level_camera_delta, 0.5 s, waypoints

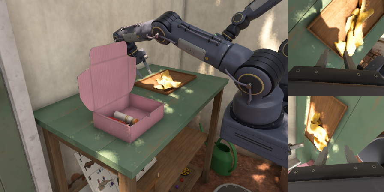R 350 273 1085, -54 84 6, 84 54 0, 46. L 8 343 1032, 50 87 4, 86 -50 9, 41. Base. Camera 427, 0 41 91, 100 0 0

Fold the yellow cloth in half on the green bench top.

R445534474497519515500 L493511504501504496499
